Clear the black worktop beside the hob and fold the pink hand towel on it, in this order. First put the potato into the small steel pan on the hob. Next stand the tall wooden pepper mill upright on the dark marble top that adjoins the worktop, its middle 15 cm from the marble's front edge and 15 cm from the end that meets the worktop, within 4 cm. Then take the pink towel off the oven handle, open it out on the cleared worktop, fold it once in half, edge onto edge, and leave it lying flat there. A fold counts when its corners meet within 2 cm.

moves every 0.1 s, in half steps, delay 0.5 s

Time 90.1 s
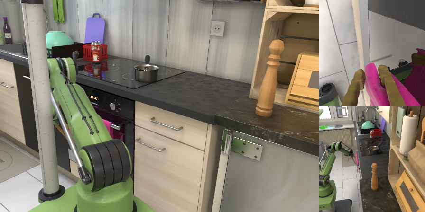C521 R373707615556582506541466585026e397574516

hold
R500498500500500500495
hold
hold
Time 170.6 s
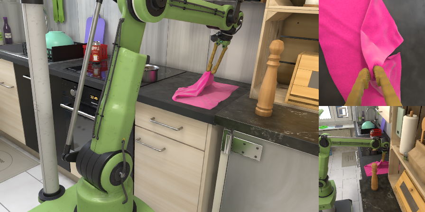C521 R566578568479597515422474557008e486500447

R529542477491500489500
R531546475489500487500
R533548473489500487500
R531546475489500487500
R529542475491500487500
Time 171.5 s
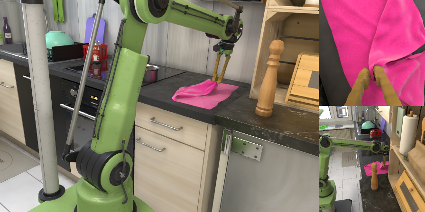C521 R575592561491599506420489559008e487501449

R511520489496500496500
R507512495
hold
hold
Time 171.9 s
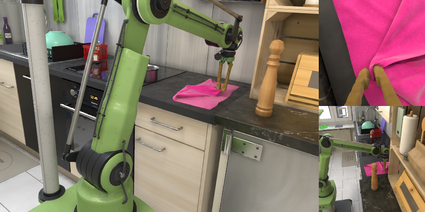C521 R580600558498600502419497559008e488502450

hold
hold
R498498498500500500518
hold
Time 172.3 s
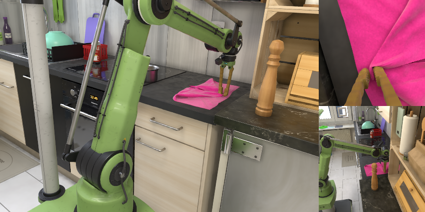C521 R582603557500600500419500559008e489502451

hold
hold
hold
hold
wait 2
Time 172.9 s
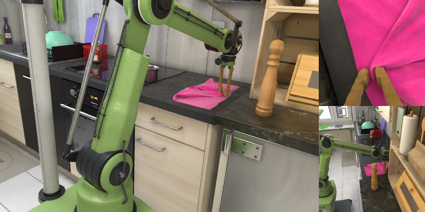C521 R582603557500600500419500559018e489502451

R498478498
R496456500
R490432501500502500500
R481422506500506500500
R458426514500518498500
R433440525500528498500
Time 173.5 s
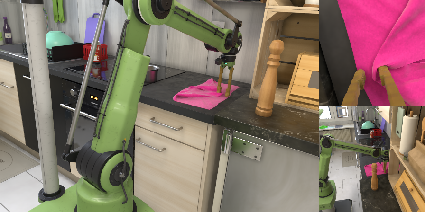C521 R582603557500600500419500559026e489502450

R416458533500534500500
R412470537500536500500
R409484539500534500500
R407492538502528500500
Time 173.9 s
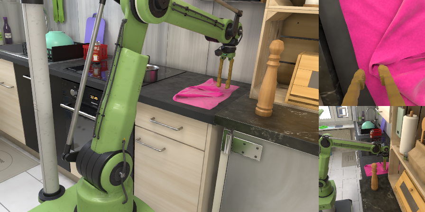C521 R579589558500600500421500562026e485500447

R409504541502518502500
R411512541502510502500
R421520540
R432518531
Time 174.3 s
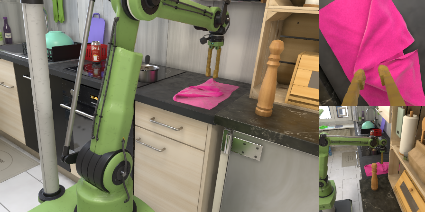C521 R562581565501600500439501579026e479499445

R451514523
R466508514
R481504506
hold
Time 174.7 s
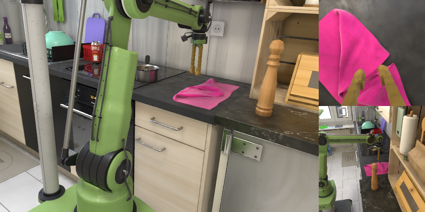C521 R543583573501600500449500586026e475498445

hold
hold
R510516497500506500500
R521536494500512500500
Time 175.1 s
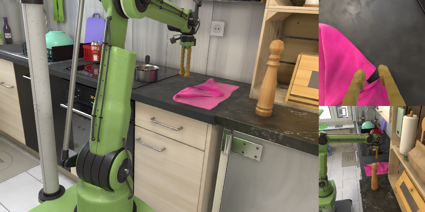C521 R533586577500600500449500586026e473498446

R529554493500516500500
R529562491500516500500
R519558496500512500500
R508546497
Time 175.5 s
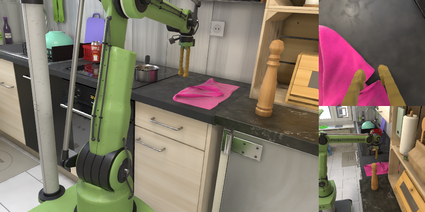C521 R533587577500600500449500586026e474499447

R500530498
R498520498
hold
hold
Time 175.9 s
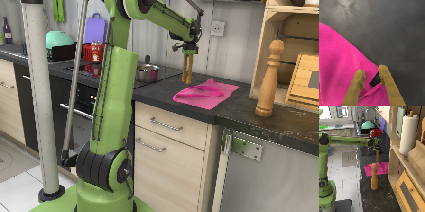C521 R540599576500600500459500591026e477500450

hold
R498506500500500500490
R498506500500500500490
R498506500500500500490
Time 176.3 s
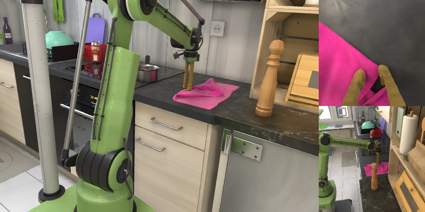C521 R540604576500600500460500592026e477500451

hold
R498506500500500500490
R500506500502500500492
R500506500502500502492
R498506498500500502492
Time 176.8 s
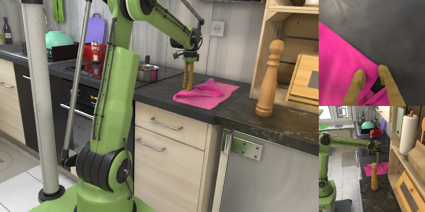C521 R540604576500600500460500592025e477500451

R498506500500500500495
hold
hold
hold
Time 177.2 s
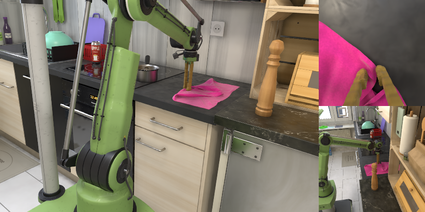C521 R540604576500600500460500592013e477500451

hold
hold
hold
hold
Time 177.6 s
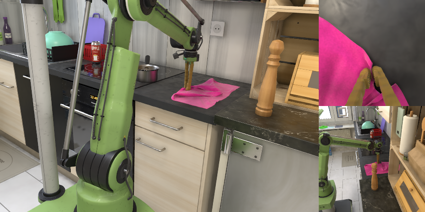C521 R540604576500600500460500592002e477500451

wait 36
R500490496
R503472488
R506452479504502500500
R507442473508506501500
R508438467512508503500
R506436460516512504500
R503436454520512504500
R495438449524512505500
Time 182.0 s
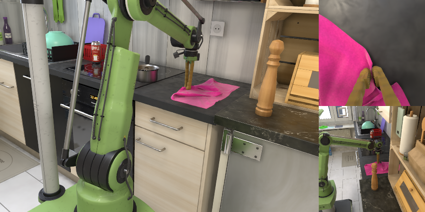C521 R541601575500600500460500592002e476499448

R494442447526512505500
R492446445528512505500
R498464439533514508500
R503484434537514510500
